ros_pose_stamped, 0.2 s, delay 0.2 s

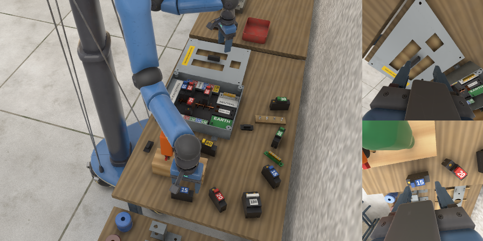R 228 -581 100, 0 0 -100, 96 -27 0, 63. L 435 117 124, 0 0 -100, 29 -96 0, 60. Base. Camera 189 -1118 1102, 2 63 -78, 100 -4 0
right_pose: {position: {x: 0.2280, y: -0.5814, z: 0.0997}, orientation: {x: 0.797, y: 0.605, z: 0.000, w: 0.001}}
right_gripper: {position: 0.0631}
left_pose: {position: {x: 0.4349, y: 0.1170, z: 0.1236}, orientation: {x: 0.989, y: 0.146, z: 0.001, w: 0.000}}
left_gripper: {position: 0.0601}
base: {forward: 0.0000, left: 0.0000, turn_left: 0.000}

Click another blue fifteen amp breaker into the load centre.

right_pose: {position: {x: 0.2130, y: -0.5798, z: 0.0995}, orientation: {x: 0.786, y: 0.618, z: 0.000, w: 0.001}}
left_pose: {position: {x: 0.4352, y: 0.1172, z: 0.1236}, orientation: {x: 0.989, y: 0.146, z: 0.000, w: 0.000}}
base: {forward: 0.0002, left: 0.0001, turn_left: 0.000}
